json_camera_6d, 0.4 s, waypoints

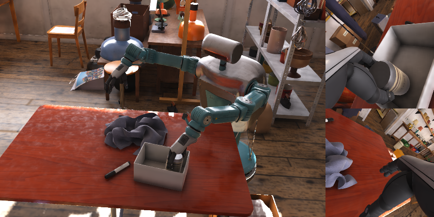R -242 -104 1622, -11 88 47, -73 25 -64, 96, tips 15 -12 123, 21 106 124, 4 106 125. L 58 221 1270, -7 80 60, 70 -38 60, 59, tips 15 -13 124, 20 -91 128, 4 -82 126. Camera 1684, 5 -85 -52
{"right": {"position": [-0.242, -0.104, 1.622], "rotation": [0.674, 0.413, -0.612, -0.730, 0.246, -0.638], "gripper": 0.096, "thumb": [0.015, -0.012, 0.123], "index": [0.021, 0.106, 0.124], "middle": [0.004, 0.106, 0.125]}, "left": {"position": [0.058, 0.221, 1.270], "rotation": [-0.708, -0.462, 0.534, 0.702, -0.383, 0.600], "gripper": 0.059, "thumb": [0.015, -0.013, 0.124], "index": [0.020, -0.091, 0.128], "middle": [0.004, -0.082, 0.126]}}

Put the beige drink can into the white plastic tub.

{"right": {"position": [-0.242, -0.104, 1.622], "rotation": [0.675, 0.413, -0.612, -0.730, 0.246, -0.638], "gripper": 0.096, "thumb": [0.015, -0.012, 0.123], "index": [0.021, 0.106, 0.124], "middle": [0.004, 0.106, 0.125]}, "left": {"position": [0.058, 0.223, 1.271], "rotation": [-0.709, -0.462, 0.533, 0.702, -0.382, 0.601], "gripper": 0.044, "thumb": [0.016, -0.029, 0.122], "index": [0.021, -0.092, 0.128], "middle": [0.004, -0.074, 0.124]}}
